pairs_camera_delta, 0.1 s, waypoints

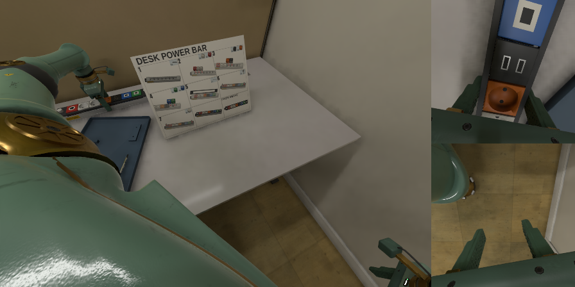R 391 350 362, 0 57 82, 79 -50 35, 58. L -515 -191 694, 0 57 82, 40 76 -52, 60. Base. Head 37 56. Camera 1239, 0 -56 -83

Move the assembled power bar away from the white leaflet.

R: position x=+0 y=+0 z=+1 rotation rx=+0.1 ry=+0.0 rz=-0.1 | L: position x=+1 y=+3 z=+2 rotation rx=-0.1 ry=+0.7 rz=-0.4 grip=+18 | base forward=+0 left=+0 turn_left=+0.0 | head pan=-0.8 tilt=-0.1
